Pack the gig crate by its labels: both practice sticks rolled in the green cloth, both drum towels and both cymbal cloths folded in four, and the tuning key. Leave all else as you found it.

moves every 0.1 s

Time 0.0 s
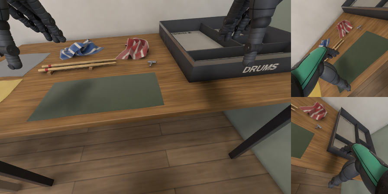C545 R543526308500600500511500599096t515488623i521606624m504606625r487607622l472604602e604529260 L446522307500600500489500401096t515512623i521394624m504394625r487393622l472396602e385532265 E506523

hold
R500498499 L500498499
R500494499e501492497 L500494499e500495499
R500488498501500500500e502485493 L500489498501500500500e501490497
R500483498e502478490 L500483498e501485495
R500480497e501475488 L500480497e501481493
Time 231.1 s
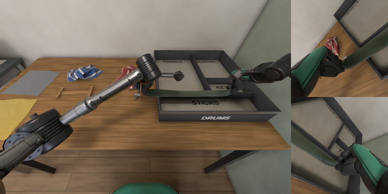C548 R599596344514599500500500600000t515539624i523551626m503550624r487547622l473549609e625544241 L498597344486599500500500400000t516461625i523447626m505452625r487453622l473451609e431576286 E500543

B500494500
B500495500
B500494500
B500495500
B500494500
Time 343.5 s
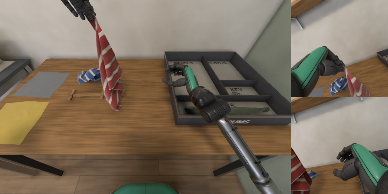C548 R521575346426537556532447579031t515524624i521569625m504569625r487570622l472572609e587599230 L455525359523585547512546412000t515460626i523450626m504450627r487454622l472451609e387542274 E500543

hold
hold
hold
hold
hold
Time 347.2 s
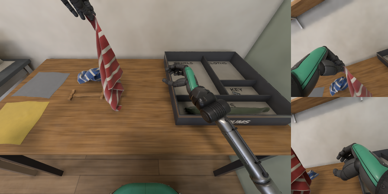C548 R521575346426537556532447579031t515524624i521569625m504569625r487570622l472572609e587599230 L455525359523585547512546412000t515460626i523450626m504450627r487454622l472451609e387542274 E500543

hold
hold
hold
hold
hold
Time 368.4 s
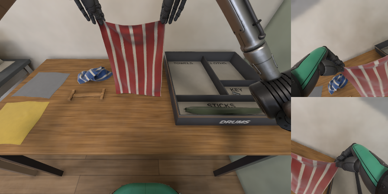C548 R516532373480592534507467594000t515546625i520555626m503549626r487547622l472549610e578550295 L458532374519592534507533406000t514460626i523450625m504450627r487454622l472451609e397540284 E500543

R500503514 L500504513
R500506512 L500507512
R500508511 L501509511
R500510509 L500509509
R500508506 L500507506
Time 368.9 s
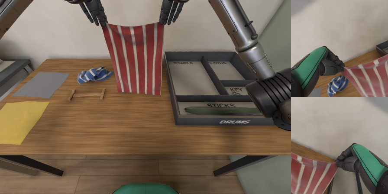C548 R516535379480592534507467594000t515546625i520555626m503549626r487547622l472549610e576550295 L458536379519592534507533406000t514460626i523450625m504450627r487454622l472451609e399541285 E500543

R500506500 L500505501500500500500
R500504495499500500500e505500498 L500504495
R500504489 L500503489499501500500
R501502484498499500500 L499502484498501500500e491498494
R501503480497499499500 L500502480497501500500e491497493
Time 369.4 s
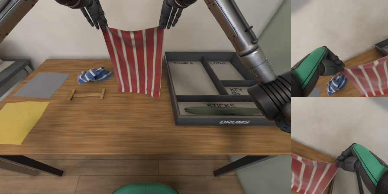C548 R516538376480592533507468594000t515546625i520555626m503549626r487547622l472549610e578551294 L458538377520592533506532406000t514460626i523450625m504450627r487454622l472451609e397542284 E500543

R500502478496499499500 L500502478496500500500
R500501476496499500500 L500501477496500500500
R501503475495499500500 L500503476495501500500
R500504476496499500500 L500503477496501500500
R499505478496499500500 L500504479496501500500
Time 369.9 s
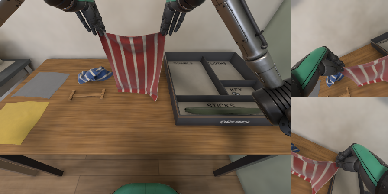C548 R516540365480594527505474596000t515546625i520555627m503549626r487547622l472549610e581554292 L458540365520594527505526404000t514459626i523450625m504450627r487454622l472451609e393542280 E500543

R500505481496499500500 L499506480496501500500
R501506482496499500500 L499506482496501500500
R500508482495499500500 L500508482496501500500
R500510484 L501510484496501500500
R500506490497500499500 L500507489
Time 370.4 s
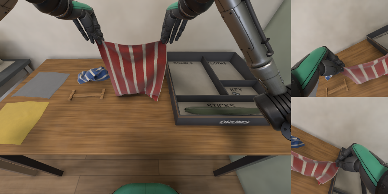C548 R516544355479596520504480598000t515546625i520555627m503549626r487547622l472549610e583557290 L458544356520596520504520402000t514459626i523450625m504450627r487454622l472451609e389543276 E500543

R500503495 L500503496498500500500
hold
hold
hold
R500506494498499500500 L500506493498501500500
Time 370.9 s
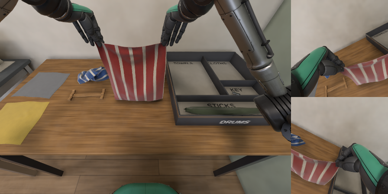C548 R516544354480596519504481598000t515546625i520555627m503549626r487547622l472549610e583557290 L458545355520596519504518402000t514459626i523450625m504450627r487454622l472451609e389543276 E500543

R500512487497499500500 L499512486497501500500
R500517483496499500500 L499516482496501500500
R501517482496499500500 L500516482496501500500
R500517482495499500500 L501517483495501500500
R500517482495499500500 L501517483495501500500
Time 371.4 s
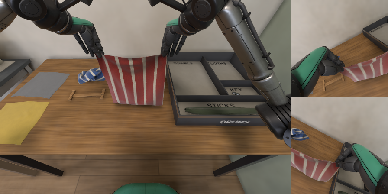C548 R516552346479597513503488599000t515546625i520555627m503549626r487547622l472549610e586562287 L458552347521597512502512401000t514459626i523450626m504450627r487454622l472451609e385545271 E500543

R500517483495499500500 L500518483495501500500e492500489
R500517484495499500500 L499518484496501500500
R500516483495499500500e507506493 L499517484495501500500
R500516483495499500500 L500517484495501500500
R500516483496499500500 L500516484495501500500
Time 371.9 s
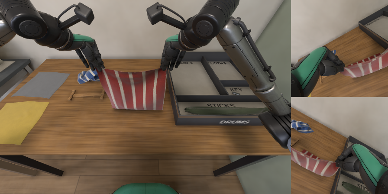C548 R516561337479598504501496600000t515547625i520555627m503549626r487547622l472549610e589565283 L458561338521598504500504400000t514459626i523450626m504450627r487454622l472451609e382546266 E500543

R500516484496499500500 L500517483496501500500
R499515484495499500500 L499515483496501500500
R499515484495499500500 L499515483496501500500
R500515484495499499500 L499514484495501500500
R501515483496499499500 L500515483495501500500
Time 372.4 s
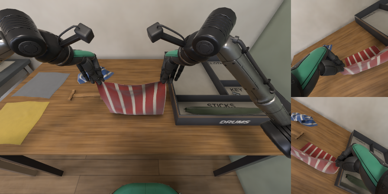C548 R516569329479598497500503600000t515547625i520555627m503549626r487547622l472549610e591570279 L458569330521598497499497400000t514459626i523450626m504450627r487454622l472451609e379546260 E500543

R501515483496499500500 L500515483495501500500
R500516484495499500500 L501516483496501500500
R500516485495499500500 L500516484496501500500
R500516485495499500500 L500516484495501500500
R500515485496499500500 L499516484495501501500
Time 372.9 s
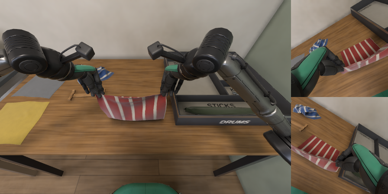C548 R516577321479597489498511599000t515547625i520555627m503549626r487547622l472549610e593574275 L458577321521597489497490401000t514459626i523450626m504450627r487454622l472451609e377546255 E500543

R500515485496499500500 L500515484495501500500
R500516485495499500500 L501515484496501500500
R500516484495499500500 L500515485496501500500
R499517485495499499500 L501515485496501500500
R499515487496499499500 L500514487496501500500
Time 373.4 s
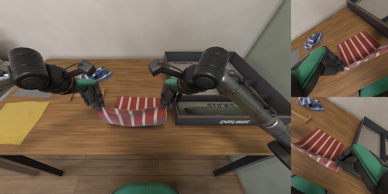C548 R516585313480596481497518598000t515547624i520555627m503549626r487547622l472549610e595577270 L458585313520596482495482402000t514459626i523450626m504450627r487454622l472451609e375546251 E500543

R500509492497499500500 L501509492497500500500
hold
hold
R500500500 L500500500
hold
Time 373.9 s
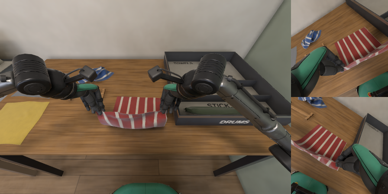C548 R516587311480596479496521598000t515547624i520555627m503549626r487547622l472549610e596578268 L458587311520596479495480402000t514459626i523450626m504450627r487454622l472451609e375546251 E500543

hold
hold
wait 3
R500501506499500500500 L500500506499501500500
R501501512498500500500 L500501513497501500500
R501502516497500500500 L501503517496502500500
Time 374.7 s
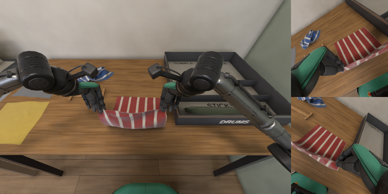C548 R516588314480595477496523597000t515547624i520556627m503549626r487547622l472549610e595578269 L458588314520595477494477403000t514459626i523450626m504450627r487454622l472451609e376547253 E500543

R501503517497500500500 L501504518497502500500
R501504517497500500500 L501504518497501500500
R501505517496500500500 L500504518497501500500
R501505517496500500500 L500505518496501500500
R500506517496499500500 L501505519496501500500e509504516
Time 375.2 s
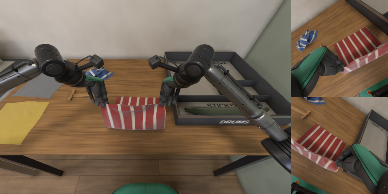C548 R516590322480593471496529596000t515547624i520556627m503549626r487547622l472549610e592577272 L458590323520593470492471405000t514459626i523450626m504450627r487454622l472451609e380552260 E500543

R501506518496499500500 L502506519496501501500
R502507518496500500500 L501508520496502501500
R502508518496500500500 L501510520496502501500
R502511519495500499500 L502511522496501501500
R501513520495499499500 L502512522495501501500
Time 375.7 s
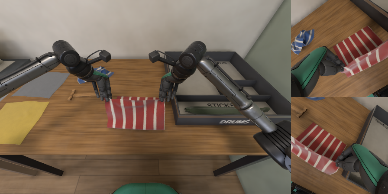C548 R517594331481591463495537593000t515547624i520556627m503549626r487547622l472549610e589576276 L459594333517591462490463407000t514459626i523450626m504450627r487454622l472451609e386555269 E500543

R500514521495499499500 L501513522495501501500
R501514521495500499500 L500514521495502502500
R501514520495500499500 L500514520496501502500
R501514518496500499500 L500514520496501502500
R501514517497499499500 L500514519496501501500
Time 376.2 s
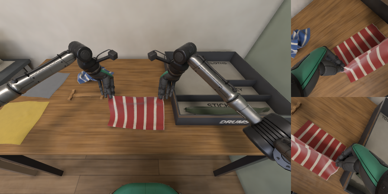C548 R517601340482587455495545589000t515548624i520556627m503549626r487547622l472549610e583575281 L459601343514587454489455412000t514459626i523450626m504450627r487454622l472451609e395558277 E500543

R501513516497500499500 L501513517497501501500
R501512516497500499500 L501513516497501501500
R501513515497500499500 L501514515497501501500
R501515515497500499500 L501515516497501501500
R501515515497500499500 L501515516497501501500
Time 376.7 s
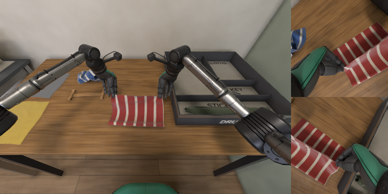C548 R518608348484585449495551586000t515548624i520556627m503549626r487547622l472549610e577573284 L459608351512584448487449415000t514459626i523450626m504450627r487454622l472451609e403559283 E500543

R501515514497500499500 L501514516497501501500
R501514513497500499500 L500514515498501501500
R501514512497500499500 L500514514498501501500
R500514512 L501514513498501502500
R500513511498500499500 L502514512
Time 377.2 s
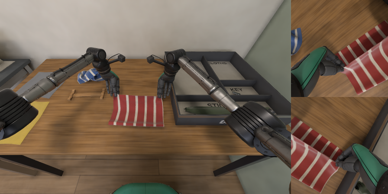C548 R518616355485582445496555583000t515548624i520556627m503549626r487547622l472549610e571571288 L460616358509582443487445418000t514459626i523450626m504450627r487454622l472451609e413560289 E500543

R501512510 L502513511499500501500
R500512509499500499500 L501512509499500501500
R500511508 L501511508499500501500
R500510507499500499500 L500511507499500501500
R500510507 L500510506
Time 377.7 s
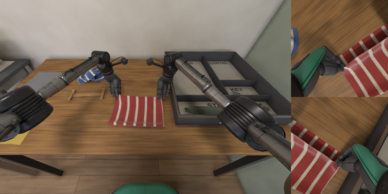C548 R519621359486581442496558582000t515548624i520556627m503549626r487547622l472549610e565569290 L460622362508581441488442419000t514459626i523450626m504450627r487454622l472451609e422560292 E500543

R500509507499500499500 L500509506500500502500
R500509506500500498500 L500509505
R500508505 L500508505500500502500
R500508504500500499500 L500508504
R500507504500500499500 L500507503500500502500
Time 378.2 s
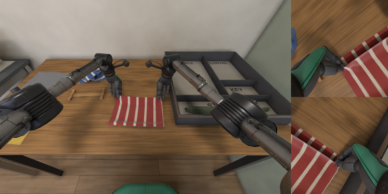C548 R519626362488580442497558581000t515548624i520556627m503549626r487547622l472549610e560567292 L460626365506581441489442419000t514459626i523450626m504450627r487454622l472451609e428560294 E500543

hold
R500502501500500499500
R501500500 L500499500
hold
hold
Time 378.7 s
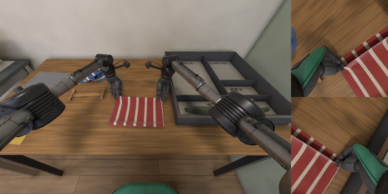C548 R519627362489581442498558581000t515548624i520556627m503549626r487547622l472549610e558566293 L460627365505581441490442419000t514459626i523450626m504450627r487454622l472451609e429560295 E500543

R500500501499500500500 L501501502499500500500
R499501502 L501501503
R499501503498500499500 L501501503498501501500
R499501503 L500501503
R499501504499500499500 L500501503498500501500
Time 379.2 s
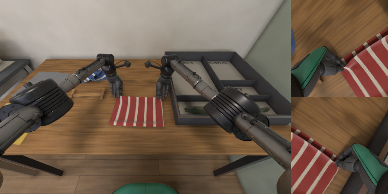C548 R518627363489579440499560580000t515548624i520556627m503549626r487547622l472549610e554564294 L460628366504579439489440421000t514459626i523450626m504450627r487454622l472451609e436558296 E500543

R500502503499500499500 L500501503499500501500
hold
L500500501
hold
hold
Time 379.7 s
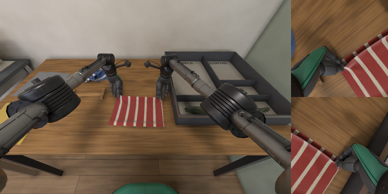C548 R518628364490579439499561579000t515548624i520556627m503549626r487547622l472549610e551562295 L460628367503579438490439421000t514459626i523450626m504450627r487454622l472451609e441556297 E500543

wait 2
Rt502514494i500488495m501496497r500503500l500503500 Lt502481493i497509496m500505496r500496500l499497500
R500499501t500497499i501498498m501506499r500508500l499508500 Lt501497497i499497499m500495497r500493499l498489501
Rt500484500i501506499m501512500r500512500l499514501 L501499500t501509499i499488501m500490499r500482502l499488500
Rt499482501i500506499m501513500r500514501l501513500 Lt501513499i499488499m501489499r500487501l501487500
Rt500484500i500506499m500509499r500509500l502506499 Lt501513500i499490499m500491500r500492500l501494499
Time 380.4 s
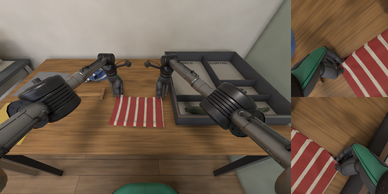C548 R519628364490579439499561579010t515535624i521561626m504560626r487559622l472562610e551561295 L460628367503579438490439421010t515465624i521439626m504440625r487438623l472438610e441555297 E500543

Rt500494500i500503500m500503500l501503499 Lt500506500i500497499m500496500l501496499
Rt500499500i500501500l500502500 Lt500501500
L499500500l500499500
Rt500501500i500499500 Lm500501500
R500499500
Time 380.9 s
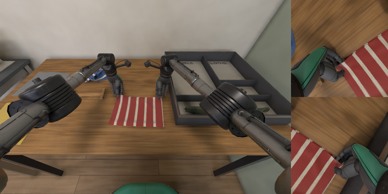C548 R518628364490579439499561579019t515530624i521564625m504564626r487564622l473566609e551561295 L460628367503579438490439421019t515470624i521436625m504436625r487437622l472434609e442555297 E500543

L501499501
R500498500
hold
hold
R500499500
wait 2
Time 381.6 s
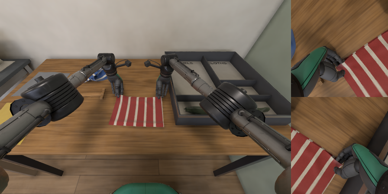C548 R519627364490579439499561579018t515530624i521563626m504564626r487564622l473566609e551561295 L460628368503579439490439421018t515470624i521436625m504437625r487437622l472434609e443554298 E500543

hold
R500499505 L500499501e512494501
R499498509502500500500 Le514493502
R499498508
L499500500
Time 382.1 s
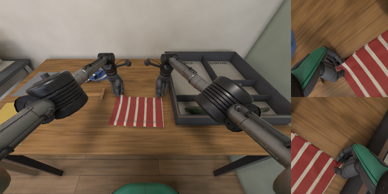C548 R518627367490580441499560580018t515530624i521563626m504563626r487564622l473566609e547557296 L460628368503579438490439421018t515470624i521436625m504437625r487437622l472434609e447553298 E500543

hold
hold
hold
R500499501503500500500 L499499503504499500500
R500498501505500500500 L499498502507499500500
R500498500507501500500 L498498500508499500500
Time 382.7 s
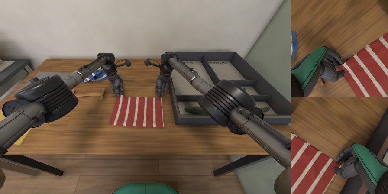C548 R518627368490582443499557582018t515530624i521563626m504563626r487564622l473566609e550560295 L460628369503582442491443419018t515470624i521436625m504437625r487437622l472434609e436556297 E500543

R499497501508501500500 L500497501509499499500
R501498502509501500500 L500497503510499499500
R501498503510501500500 L500496504510499499500
R500498504510501500500e519509494 L499496505510499499500
R500497504509501499500 L499496505510499499500
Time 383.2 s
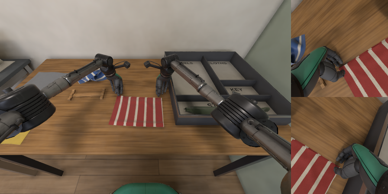C548 R518626369490590458501543590018t515530624i521563626m504563626r487564622l473566609e561568292 L460626371505590457491457410018t515470624i521436625m504437625r487437622l472434609e422559293 E500543

R500496503509501499500 L499496504509499499500
R499495501509501500500 L499495501508499500500
R500493498509500500500 L498493499508499500500
R499489497508499500500 L497489498509498500500
R499486495508497500500 L495486499508498499500
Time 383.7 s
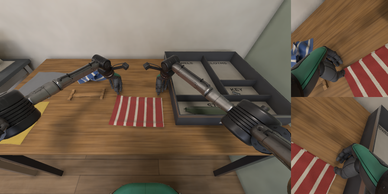C548 R518623370491596472502528596018t515530624i521563626m504563626r487564622l473566609e569571288 L459623372506596471493472404018t515470624i521436625m504437625r487437622l472434609e413560289 E500543

R498482494508496500500 L493483499508498499500
R498480493507495500500 L492480498507498499500
R497477492506494500500 L491477497507497500500
R497473492506493500500 L490475496506497500500
R497477493505495501500 L492480497505497500500
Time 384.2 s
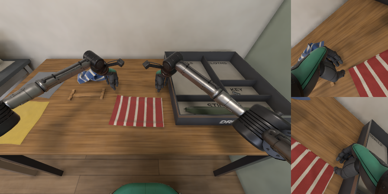C548 R517613367493598484493516598018t515530624i521563626m504563626r487564622l473566609e576572286 L455613372508598484497484401018t515470624i521436625m504437625r487437622l472434609e404558284 E500543

L496489498
R500497498500499500500
hold
hold
R499499500502495499500t500498500i500503500m500502500r500503500l500503500 L501498490502507501500t500503500i500497500m500496500r500496500l500497500
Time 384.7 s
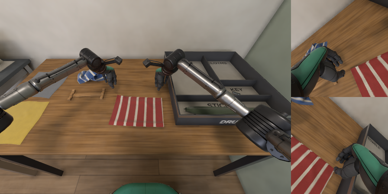C548 R517610366493599485490514599018t515530624i521563626m504563626r487564622l473566609e578572285 L454611372508599486499486401018t515470624i521436625m504437625r487437622l472434609e402558283 E500543

R498498499504489498500t500492500i500508500m500508500r500508500l500508500 L501496480504513502500t500509500i500491500m500490500r500490500l500491500
R498498498505486498500t500487500i500513500m500513500r500513500l500512500 L501496475505516503500t500514500i500486500m500486500r500486500l500486500
R497498497505486499500t500487500i500513500m500513500r500511500l500512500 L502496476504516502500t500512500i500488500m500488500r500489500l500488500
R497499498505486499500r500508500 L504497477504516502500r500493500
R496499499504485499500 L504498478504517501500
